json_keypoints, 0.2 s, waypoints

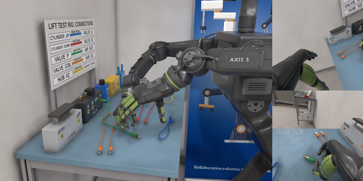R 479 53 30, -31 29 -91, 68 73 0, 9, tips 17 29 107, 18 64 108, 6 43 74, -10 40 66, -22 39 59. L 434 341 204, 13 -21 -97, -99 0 -14, 96, tips 15 12 123, 21 -106 124, 4 -106 125, -13 -107 122, -28 -104 102. Base. Camera 449 1017 487, 1 -96 -29, -100 -1 0
{"right": {"points": [516.6, 18.3, 138.2, 469.2, 42.2, 29.6, 489.1, 63.7, 29.6], "thumb": [17.4, 29.4, 106.7], "index": [17.8, 64.4, 108.0], "middle": [6.3, 43.1, 74.4], "ring": [-9.9, 40.1, 66.4], "little": [-21.6, 38.7, 59.2]}, "left": {"points": [417.8, 365.9, 320.3, 376.5, 341.1, 196.0, 491.4, 341.1, 212.0], "thumb": [15.0, 12.0, 123.1], "index": [21.1, -105.7, 124.2], "middle": [4.0, -106.2, 125.3], "ring": [-12.6, -106.9, 121.5], "little": [-28.1, -104.4, 102.2]}, "base": [0.0, 0.0, 0.000]}

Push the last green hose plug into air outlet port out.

{"right": {"points": [509.6, 22.4, 130.1, 462.6, 47.2, 21.4, 483.0, 68.3, 21.4], "thumb": [17.4, 29.2, 106.8], "index": [17.7, 64.1, 107.9], "middle": [6.3, 43.2, 74.6], "ring": [-9.9, 40.1, 66.5], "little": [-21.4, 38.7, 59.2]}, "left": {"points": [418.0, 365.7, 320.3, 376.6, 340.9, 196.0, 491.5, 340.9, 211.9]}, "base": [0.2, 0.0, 0.000]}
